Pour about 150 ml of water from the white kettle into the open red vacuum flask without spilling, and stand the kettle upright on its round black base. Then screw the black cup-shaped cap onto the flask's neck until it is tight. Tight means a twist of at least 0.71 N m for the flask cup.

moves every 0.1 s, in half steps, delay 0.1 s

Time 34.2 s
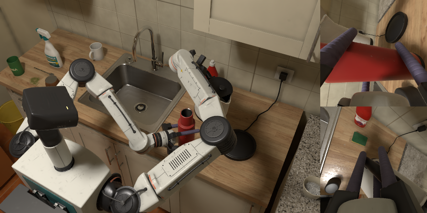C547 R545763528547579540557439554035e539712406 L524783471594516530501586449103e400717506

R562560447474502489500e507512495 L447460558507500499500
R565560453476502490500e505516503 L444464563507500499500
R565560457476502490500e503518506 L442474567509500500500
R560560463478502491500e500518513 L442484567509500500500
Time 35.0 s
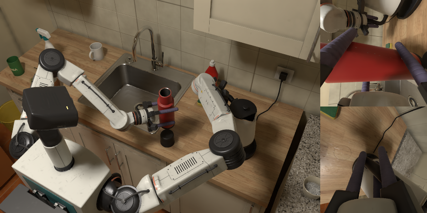C547 R571793513554581523552446566035e545722401 L501777500594512531501592460103e365714515

R495518493e491506527 L440518568509498500500
R494504495e490500524 L440522568510498498500
R495496493488500494500e488496523 L440524568510500498500
Re488496523 L440522568509500500500
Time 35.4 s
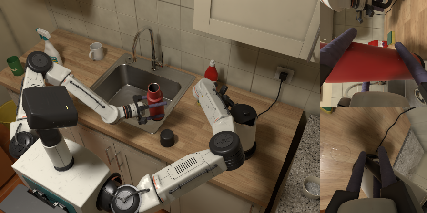C547 R572798513555581522552446566035e545724402 L488782515594510532502594467103e348721517

R495488497488500496500e488494519 L442522564509500500500
Re491494518 L451518555509500500500
Re488492519 L460514547506498501500
R497492494e488494519 L469510533504498500500
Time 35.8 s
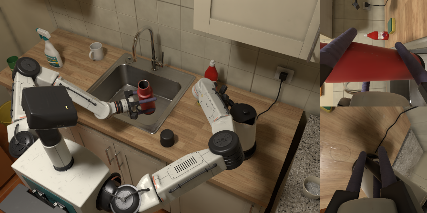C547 R572798513555581521552447567035e545724403 L477787529594508533502596473103e335726516

Re492494516 L477504522504500500500
R496488495491500495500e489492517 L487498511
Re492492516
Re492492516
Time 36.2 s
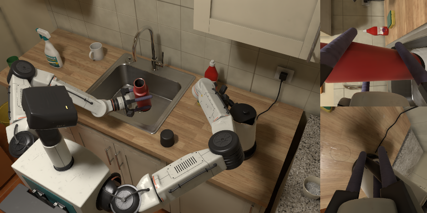C547 R572798513555581521552447567035e545724403 L473789534594508533501597474103e332728516

Re492494516
Re492494516
Re492494516
R498490495e490494515
